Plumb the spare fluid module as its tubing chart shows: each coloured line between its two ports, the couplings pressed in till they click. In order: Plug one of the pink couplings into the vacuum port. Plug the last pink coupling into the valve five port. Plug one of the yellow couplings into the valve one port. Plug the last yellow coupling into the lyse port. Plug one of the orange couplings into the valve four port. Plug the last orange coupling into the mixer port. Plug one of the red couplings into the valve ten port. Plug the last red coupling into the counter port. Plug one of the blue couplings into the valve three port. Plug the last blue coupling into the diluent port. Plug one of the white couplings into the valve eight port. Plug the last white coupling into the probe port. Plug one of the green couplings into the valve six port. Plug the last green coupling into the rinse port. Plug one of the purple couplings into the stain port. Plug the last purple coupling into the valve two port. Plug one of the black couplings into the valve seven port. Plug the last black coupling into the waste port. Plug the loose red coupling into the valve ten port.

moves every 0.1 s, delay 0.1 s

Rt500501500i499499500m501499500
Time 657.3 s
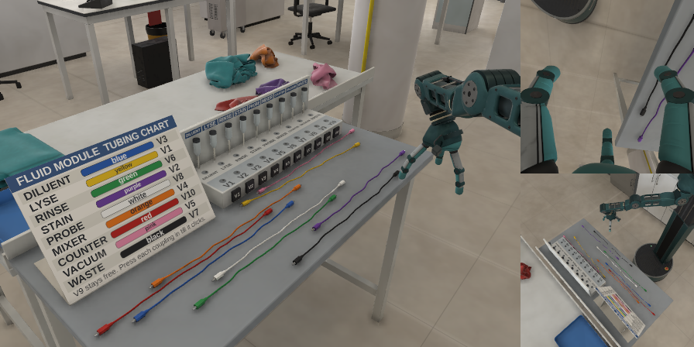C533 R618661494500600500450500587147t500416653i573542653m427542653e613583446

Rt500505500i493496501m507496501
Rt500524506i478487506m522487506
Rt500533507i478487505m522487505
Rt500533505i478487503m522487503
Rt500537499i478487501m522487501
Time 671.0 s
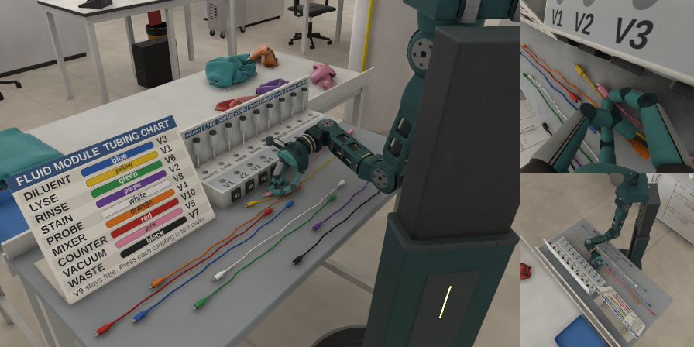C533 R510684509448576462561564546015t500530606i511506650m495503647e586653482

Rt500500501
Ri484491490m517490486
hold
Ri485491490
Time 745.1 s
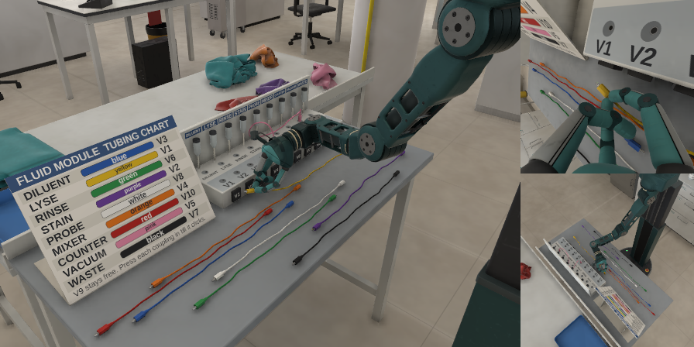C533 R497673498445577467566564539014t500529607i510506649m495503648e570620468

hold
hold
R499487500502499500500
R498476500504497500500
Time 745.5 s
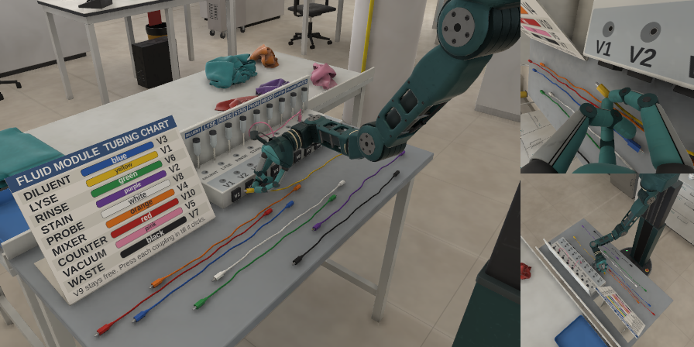C533 R497673498445577467566564539014t500529607i510506649m495503648e570620468

R497476500508494500500
R495483500512491500500
R494489500515489500500
R494492501516488501500
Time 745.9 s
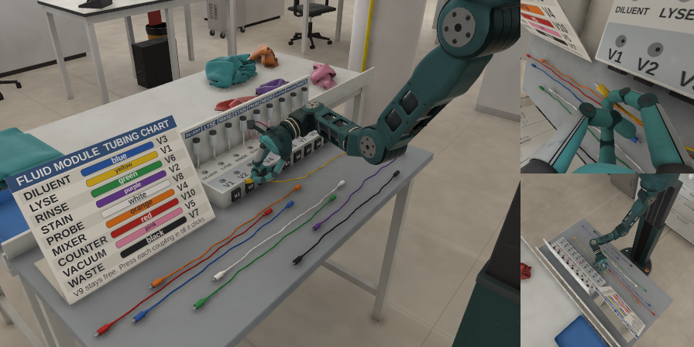C533 R496665498447580472562559551014t500529607i510506649m495503648e570621466

R494495501516488501500
R494495501516488500500
R494496500515488500500
R495496500515489500500
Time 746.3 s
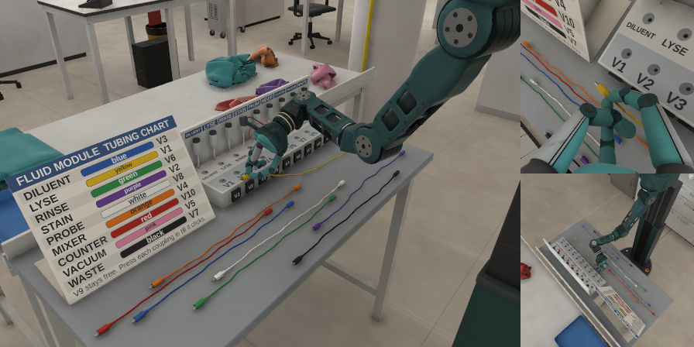C533 R493662498451585483551544574014t500529607i510506649m495503648e567620466

R495497500516489500500
R495497501516488500500
R494497501516488500500
R494497501516489500500
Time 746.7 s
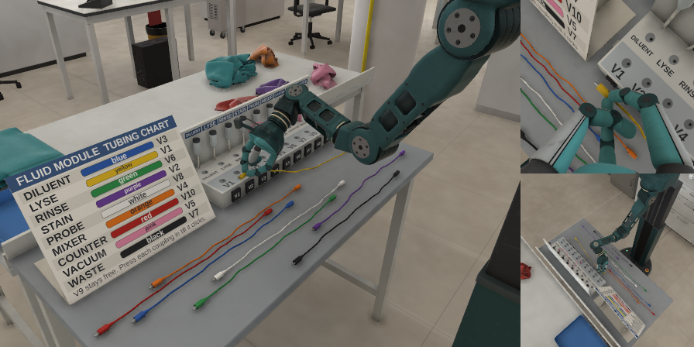C533 R491661499453588495537525589014t500529607i510506649m496503648e565620465

R495499500516489500500
R495499500516489500500
R495498500516488500500
R495498501515488500500
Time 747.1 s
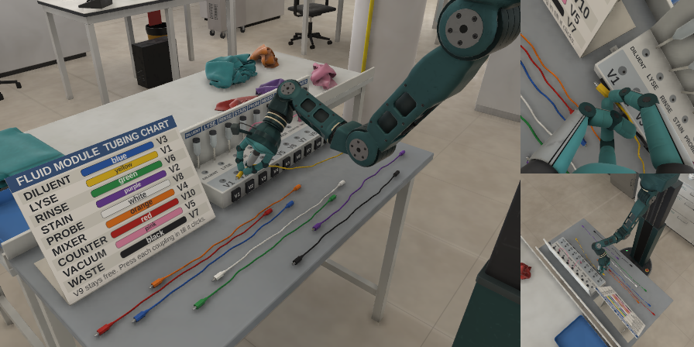C533 R489660500452587508521503598014t500529607i510506649m495503648e563620463

R495499501515488500500
R496499501516489499500
R496499500516489500500
R496499501516489500500
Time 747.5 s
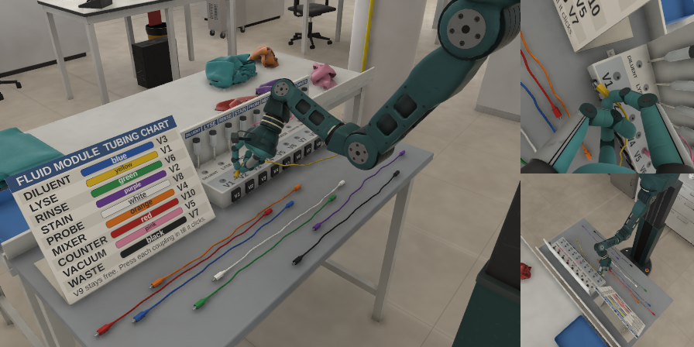C533 R487659501450585519504480598014t500529607i510506649m495503648e561620460

R495498501516489500500
R495498501516489500500
R496499501516488500500
R496499501516488499500
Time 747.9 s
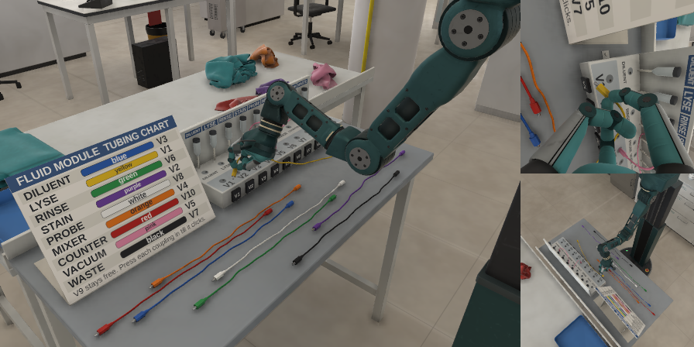C533 R485658501446579530489458590014t500529607i510506649m495503648e561622457

R496498501516489499500
R496498501516489500500
R496498501516488500500
R496499501516488500500
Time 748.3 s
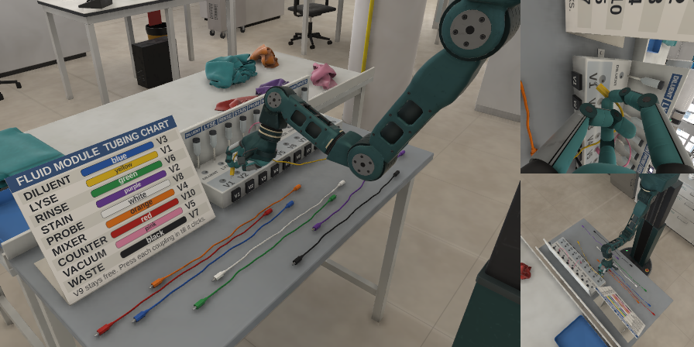C533 R483658502441571538474439575014t500529607i510506649m495503648e562623453

R496498502516489500500
R496498502515489500500
R496497502516489500500
R496498501516489499500
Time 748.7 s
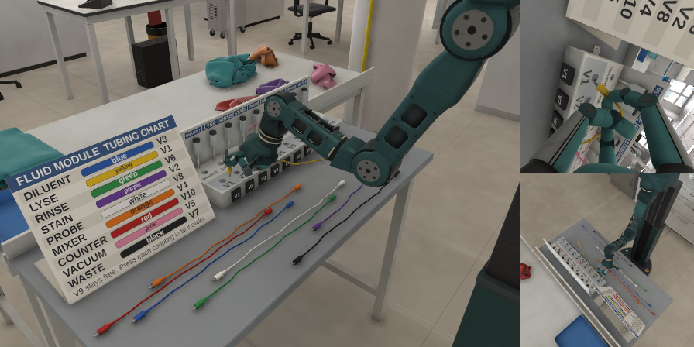C533 R481657503434562542463424553014t500529607i510506649m495503648e564625450

R497499501516489499500
R496499502515489500500
R496505503512491500500
R497511503509493500500
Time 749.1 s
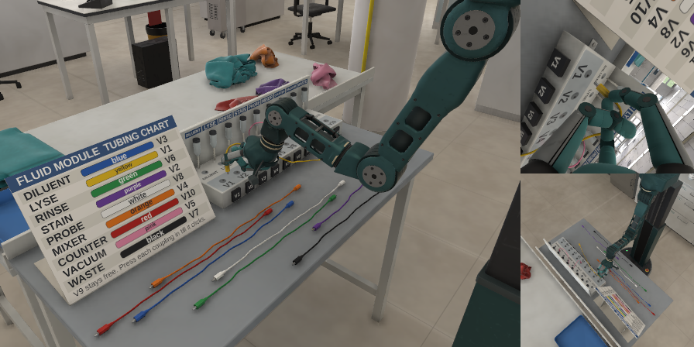C533 R479656504427552544455415527014t500529607i510506649m495503648e566626447

R498513503506496500500
R498511502
R499507501
R500502500500500500500
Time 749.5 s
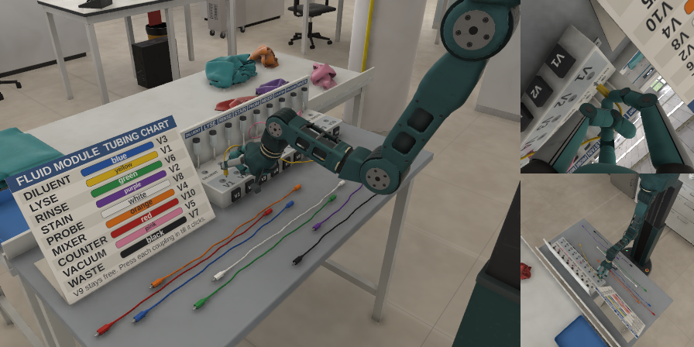C533 R478660505424549543454413516014t500529607i510506649m495503648e568627446

hold
hold
hold
R500503501503500504500
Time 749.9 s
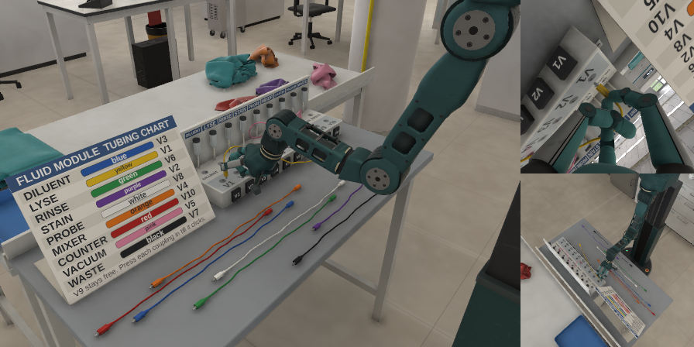C533 R478661505424548543454413516014t500529607i510506649m495503648e568627446

R500505502506499507500
R500507503505499506500
R498504504
R497505504
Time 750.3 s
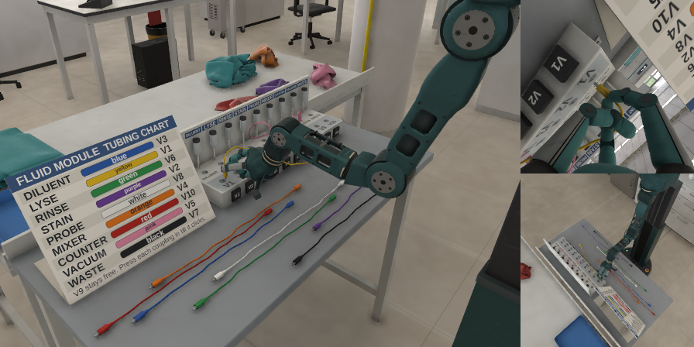C533 R477662506421541545460409511014t500529607i510506649m495503648e570628444

R497505505
R497506505
R497505505
R499504502
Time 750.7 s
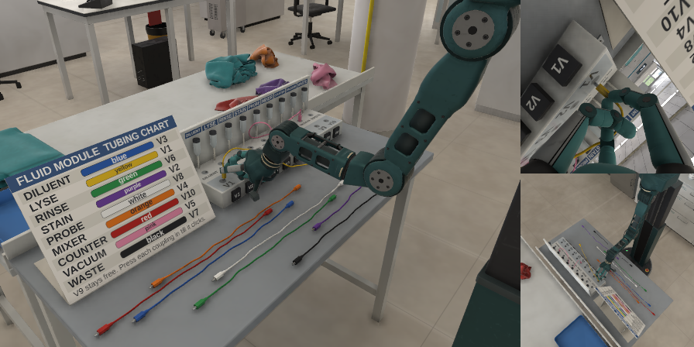C533 R476665508420540545460409510014t500529607i510506649m495503648e569627445

R501504500
R501504499
hold
hold
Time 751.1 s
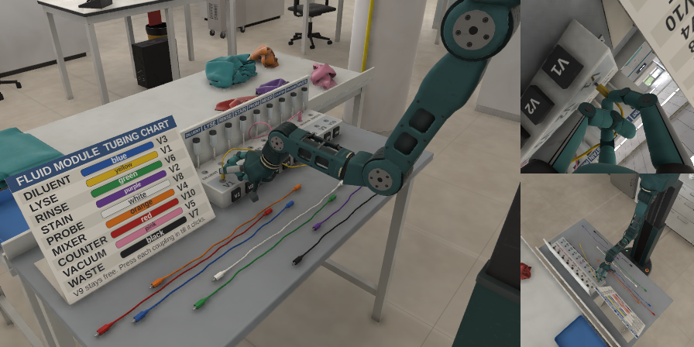C533 R476665508420540545461409510014t500529607i510506649m495503648e569627446

hold
R501506499
R502509499
R503512499
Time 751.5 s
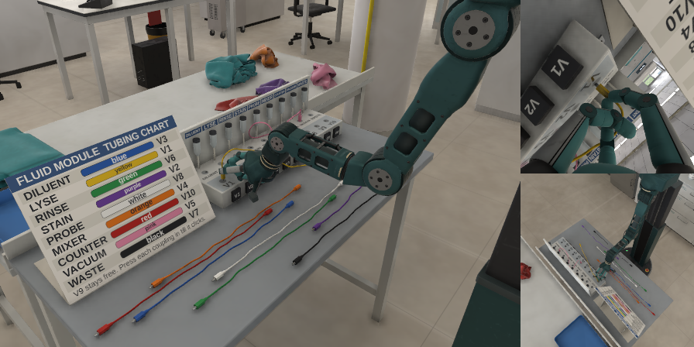C533 R476666508420539545461409510014t500529607i510506649m495503648e569627446

R503514499
R502513499
R501510500
R501507500
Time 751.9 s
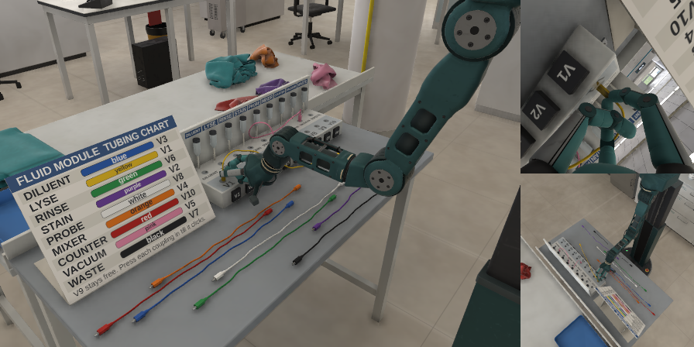C533 R476668508420538546462408510015t500529607i510506649m494503648e569627446

R501504500
R501503500
Rt500500498
hold
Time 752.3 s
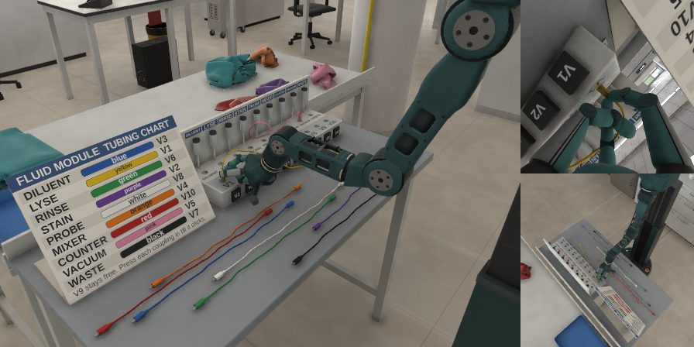C533 R476668508420539545461409510015t500529607i510506649m494503648e569627446

hold
R501500500
R501497500
R500497500
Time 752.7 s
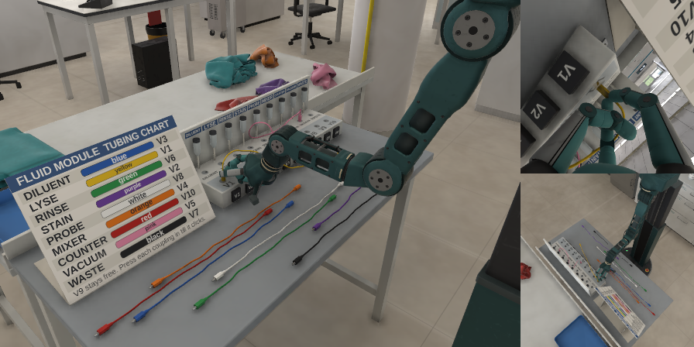C533 R476668508420540545460409510015t500529605i510506649m494503648e569627446

hold
hold
hold
Rt500500502i506503499m495503501
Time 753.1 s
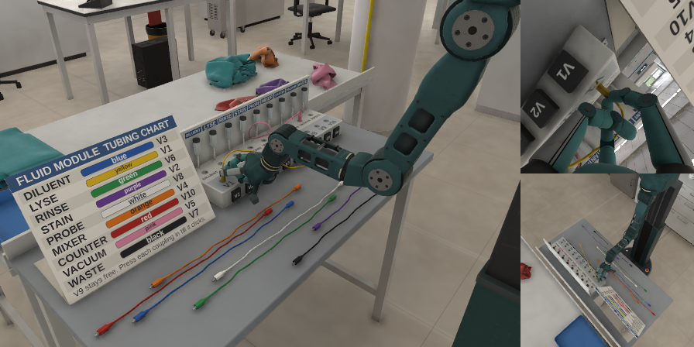C533 R476667508420540545460409511014t500529605i510506649m495503648e569627446

Rt500499500i509505499m491505499
Rt500500499i509505498
R501500500i509505500m489507501
Ri502501503m494503503
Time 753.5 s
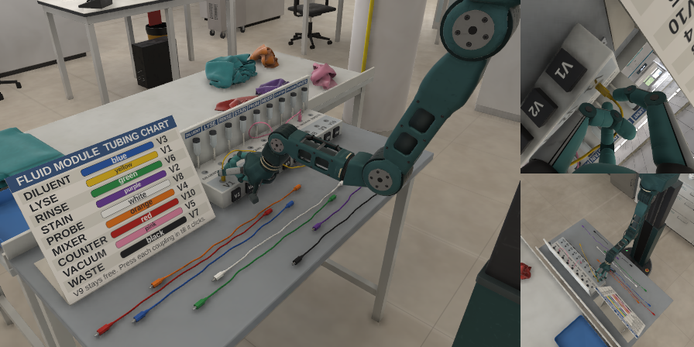C533 R476667508420540545460409510025t500529605i517510647m487507647e569627446

Rt500500501i497498503m498501504
hold
Rt500500502i497498503m502499502
hold
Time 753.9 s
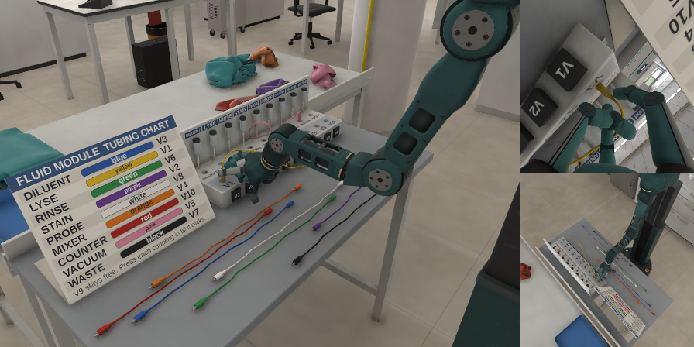C533 R476667508420540545460409510027t500529605i516509650m484510652e569627446

hold
hold
R509495495
R520488489
R530478483
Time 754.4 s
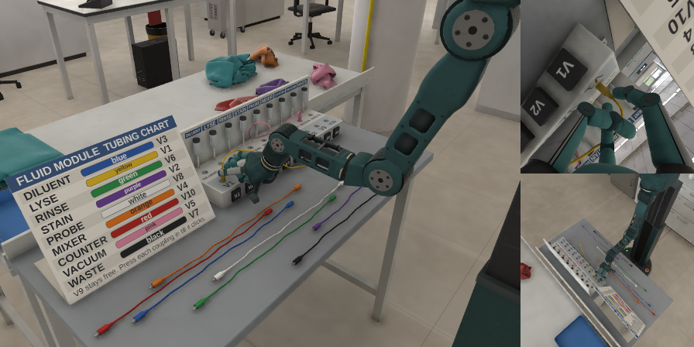C533 R477666507420540545460409510027t500529606i516509653m484509652e570628445

R534469481
R529460484
R519454490501500499500
R512453500502499497500
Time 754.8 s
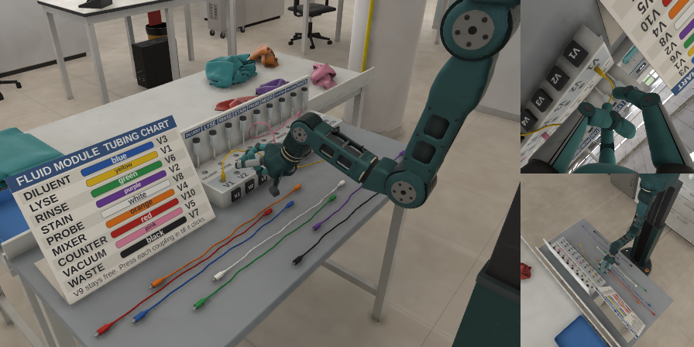C533 R490654500420540545460409511026t500529607i516509653m485509652e580630438

R509458509504497494500
R512472518506494490500
R516487523508493487500
R518495525509492485500
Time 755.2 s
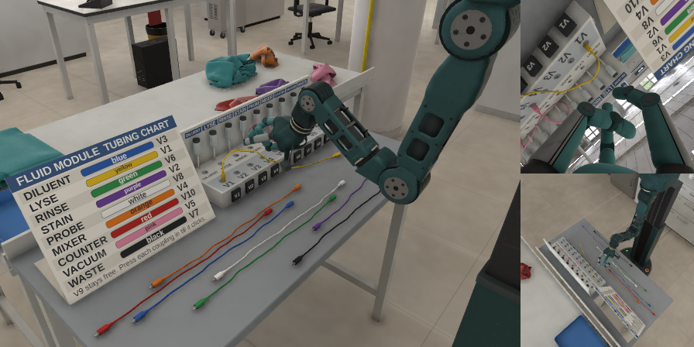C533 R496637503422545544452412504027t500529606i516509653m485509652e576629442

R519497525509492485500
R519498525509493485500
R518500524509493484500
R518500523508493484500
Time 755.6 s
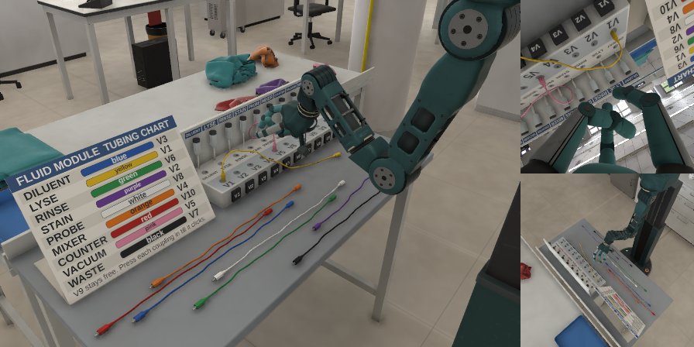C533 R504636513428556542435425487026t500529607i516509653m485509652e573628448

R519499523507493483500
R520499521507493483500
R520500520506493483500
R519500519505493483500
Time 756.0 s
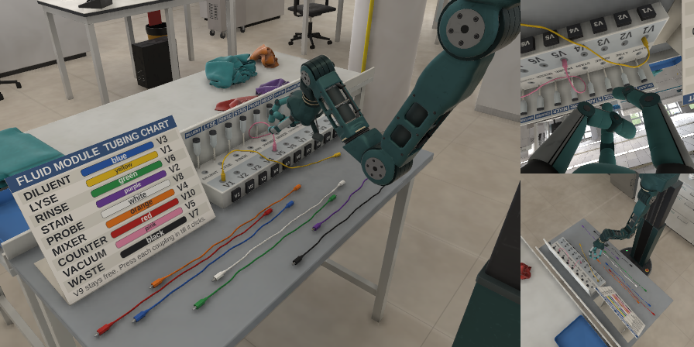C533 R512636523438567541421445471026t500529607i516509653m485509652e570626454

R519499519505494482500
R519499518505494482500
R519500517504494482500
R519499517504494482500
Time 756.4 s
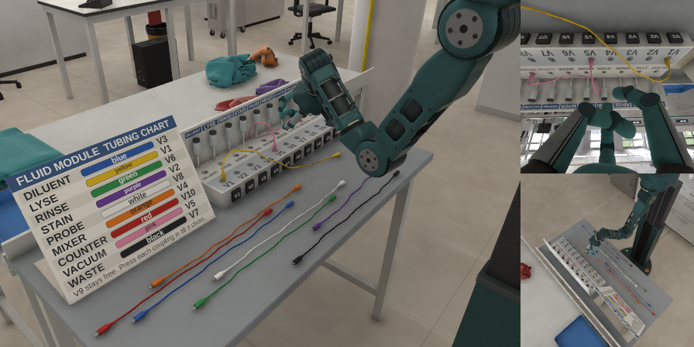C533 R521637530453579540414469460026t500529606i516509653m485509652e568623458

R520500516504495482500
R520500516504495482500
R519500515504494482500
R519500515503494482500
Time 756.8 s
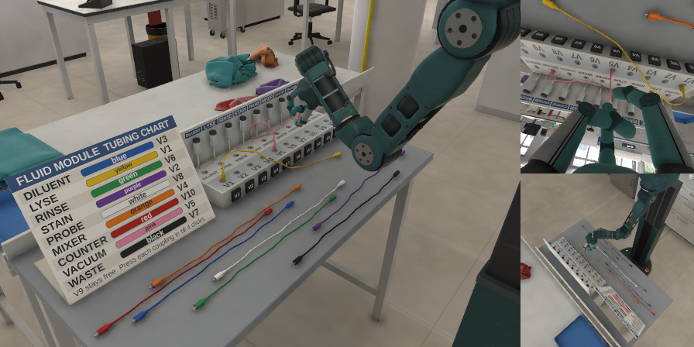C533 R530637537472587541413494452026t500529607i516509653m485509652e566621462

R519501515503495482500
R519501515504495482500
R519501514504494481500
R519502514503494481500
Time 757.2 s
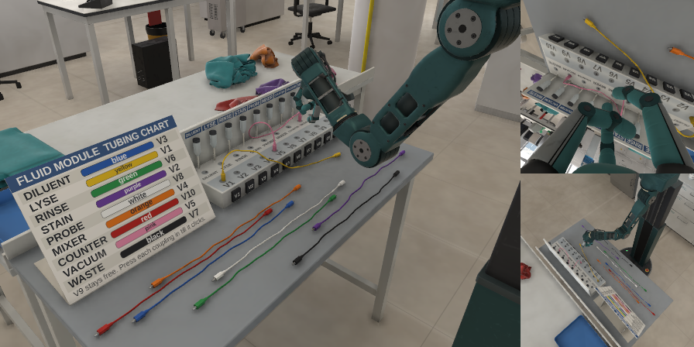C533 R539637544492590544419519445027t500529606i516509653m485509652e565621463

R519503514503494482500
R519504513503495482500
R519505513503495482500
R519506513503494482500
